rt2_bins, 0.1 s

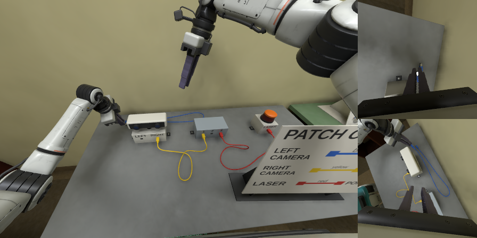R 583 -57 312, -8 27 -96, 82 -53 -22, 26. L 615 277 74, 35 -2 -94, 91 26 33, 7. Base. Head -4 46. Camera 150 -5 557, 70 -5 -72, -7 -100 0

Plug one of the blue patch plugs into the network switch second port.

0 128 128 128 128 128 128 203 131 122 146 127 122 124 255 128 128 128 128 128
